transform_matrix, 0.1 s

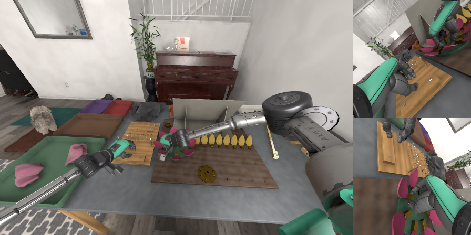R 525 -118 53, 13 -16 -98, 86 51 3, 2, tips 16 35 124, 16 60 125, 7 45 63, -10 44 56, -22 42 51. L 545 75 80, 34 -25 -91, -72 55 -42, 15, tips 15 -31 125, 21 -62 126, 4 -62 126, -12 -62 122, -28 -65 109. Base. Camera 108 -27 594, 76 -25 -60, -30 -95 2
right matrix: -0.498 0.857 0.134 0.525 0.842 0.514 -0.161 -0.118 -0.207 0.033 -0.978 0.053; gripper: 0.002; thumb: 0.016 0.035 0.124; index: 0.016 0.060 0.125; middle: 0.007 0.045 0.063; ring: -0.010 0.044 0.056; little: -0.022 0.042 0.051
left matrix: -0.609 -0.719 0.335 0.545 -0.793 0.555 -0.252 0.075 -0.005 -0.419 -0.908 0.080; gripper: 0.015; thumb: 0.015 -0.031 0.125; index: 0.021 -0.062 0.126; middle: 0.004 -0.062 0.126; ring: -0.012 -0.062 0.122; little: -0.028 -0.065 0.109
base: 0.000 0.000 0.000

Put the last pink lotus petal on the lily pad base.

right matrix: -0.521 0.843 0.130 0.525 0.830 0.536 -0.154 -0.119 -0.200 0.027 -0.979 0.053; gripper: 0.000; thumb: 0.017 0.049 0.120; index: 0.018 0.045 0.120
left matrix: -0.609 -0.719 0.335 0.545 -0.793 0.555 -0.252 0.074 -0.005 -0.419 -0.908 0.081; thumb: 0.015 -0.032 0.125; middle: 0.004 -0.062 0.125
